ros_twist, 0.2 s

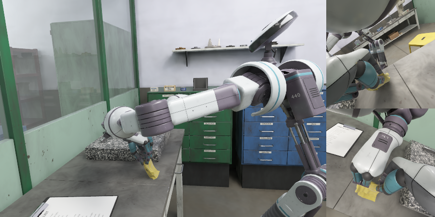R 452 524 931, -35 -3 -94, 69 67 -28, 0, tips 22 46 154, 26 65 155, 9 56 79. L 406 570 929, -21 -14 -97, 69 67 -25, 0, tips 22 -48 151, 25 -70 153, 9 -56 78. Camera -533 1104 1401, 80 -56 -19, -58 -81 -4

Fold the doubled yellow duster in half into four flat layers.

right_twist: {linear: {x: 0.036, y: 0.020, z: -0.005}, angular: {x: 0.05, y: -0.06, z: 0.01}}
right_gripper: {position: 0.000}
right_thumb: {thumb_x: 0.000, thumb_y: 0.000, thumb_z: 0.000}
right_index: {index_x: 0.000, index_y: 0.000, index_z: 0.000}
right_middle: {middle_x: 0.000, middle_y: 0.000, middle_z: 0.000}
left_twist: {linear: {x: 0.037, y: 0.019, z: -0.003}, angular: {x: 0.04, y: -0.06, z: 0.01}}
left_gripper: {position: 0.000}
left_thumb: {thumb_x: 0.000, thumb_y: 0.000, thumb_z: 0.000}
left_index: {index_x: 0.000, index_y: 0.000, index_z: 0.000}
left_middle: {middle_x: 0.000, middle_y: 0.000, middle_z: 0.000}
